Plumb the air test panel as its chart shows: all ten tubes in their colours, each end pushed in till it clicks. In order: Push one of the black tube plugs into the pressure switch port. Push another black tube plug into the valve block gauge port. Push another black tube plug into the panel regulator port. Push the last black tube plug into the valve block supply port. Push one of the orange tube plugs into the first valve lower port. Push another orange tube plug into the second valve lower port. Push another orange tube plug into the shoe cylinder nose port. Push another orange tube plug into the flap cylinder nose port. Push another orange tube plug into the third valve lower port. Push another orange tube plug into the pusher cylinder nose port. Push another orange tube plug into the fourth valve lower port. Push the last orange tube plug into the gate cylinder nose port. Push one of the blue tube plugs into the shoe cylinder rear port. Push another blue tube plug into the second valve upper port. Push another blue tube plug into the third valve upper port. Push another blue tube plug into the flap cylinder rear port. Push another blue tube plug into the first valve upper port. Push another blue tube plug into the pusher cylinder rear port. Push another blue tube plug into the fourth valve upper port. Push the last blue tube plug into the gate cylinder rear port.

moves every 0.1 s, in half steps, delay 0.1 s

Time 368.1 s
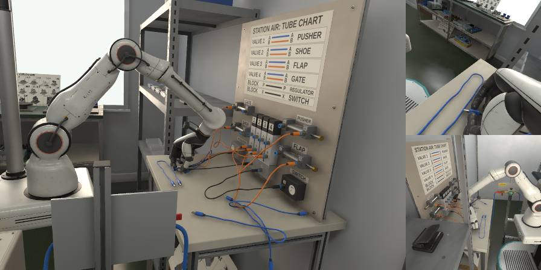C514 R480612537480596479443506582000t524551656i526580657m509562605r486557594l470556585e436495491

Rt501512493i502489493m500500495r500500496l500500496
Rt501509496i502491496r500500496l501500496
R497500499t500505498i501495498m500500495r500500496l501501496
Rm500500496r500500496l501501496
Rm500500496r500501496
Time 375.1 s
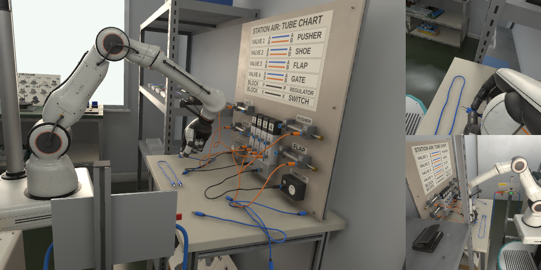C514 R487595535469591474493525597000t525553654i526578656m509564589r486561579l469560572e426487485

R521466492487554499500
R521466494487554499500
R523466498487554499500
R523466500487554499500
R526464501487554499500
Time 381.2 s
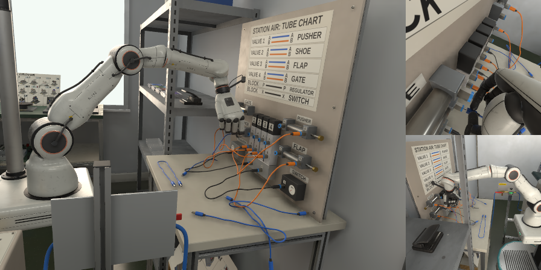C514 R542573558513593535531530410000t523553655i527578657m509564588r486562579l469560572e434499504

R508498505t502515492i503484490
R508498505t503517491i504482489
R508496505t503519490i504480487
R510498505
R512498504
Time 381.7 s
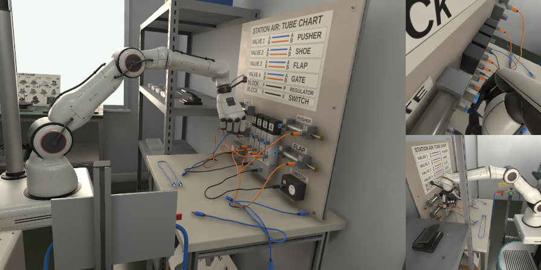C514 R544573559513593535530530410000t521554654i527578657m509564589r486562579l469560572e436502505

R513496506
R515496507t506518490i503481488
hold
hold
hold
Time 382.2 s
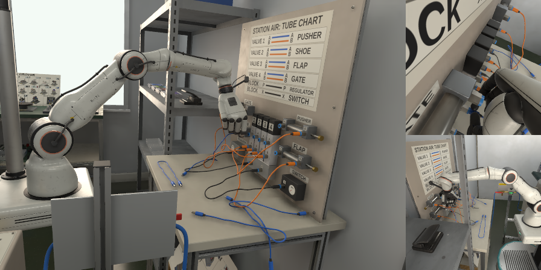C514 R545573559513593535530530410000t519554654i526578657m509564589r486562579l469560572e437503506

R508498503
R508496505
R509496507
R509494507
hold
hold
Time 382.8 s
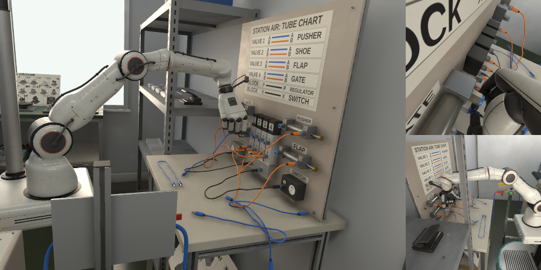C514 R545573559513593535530530409000t519554654i526579657m509564589r486562579l469560572e438504506

R505496502
R500496500
R497498497
R494498496
R494498496
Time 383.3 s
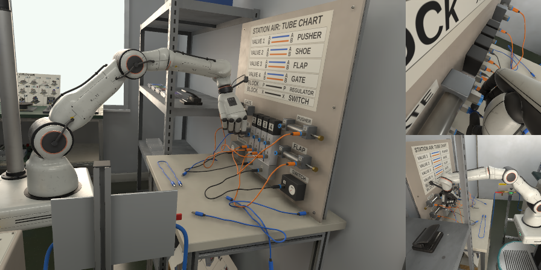C514 R545573559513593535531530410000t521554654i526578657m509564589r486562579l469560572e436502505

hold
Rt505517492i504483490
Rt505519490i504481488
Rt504514493i503485492
Rt501505498i501495498
R497498499t500499500i500501500
R499498498t500499500
Rt500498500i500502500
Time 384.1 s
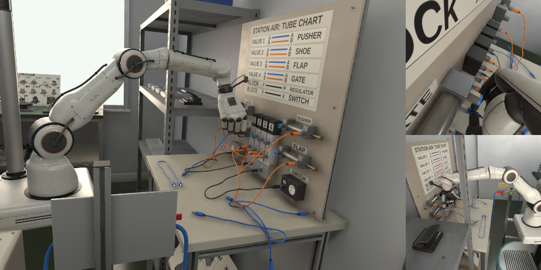C514 R545573559513593535531530410000t521553655i526579658m509564589r486562579l469560572e436502505

R502498499t500497500i499502500
Rt501494500i499507499m500499502r500499502l500499502
R494492496t502492500i499510499m500499508r500495505
R486486490500498500500t502495500i499507500m500499508r500497508l501497507
R476476483499490503500t502498500i500503500m500500509r500499505l502496506
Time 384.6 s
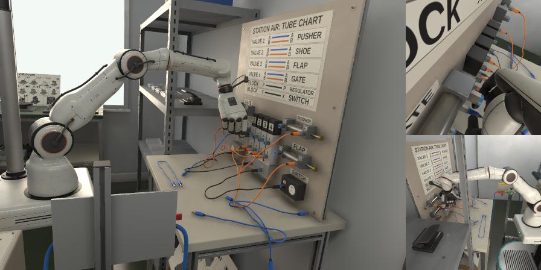C514 R544572559513593535531530410010t522545655i525588657m509563594r486558583l468559574e435501505

R471472479498480507500m500499508r500500503l501498507
R467476481498470511500m500498506r500501505l501499505
R468486482497462514500m499500503l500501504
R469494482495454515500i500499500m499500502r500500503l500500503
R471496481496450517500r500499502
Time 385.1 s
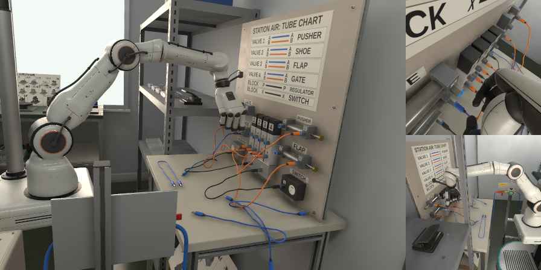C514 R536567555498594535548531418010t524544655i525590657m509561604r486559591l470555583e431495500

R472498483498448516500m500500501
R475500484499448515500r500499502l501500500
R476500481499448513500
R477500479501446513500t500497500i499503500
R474500476502446512500t500495500i499505500
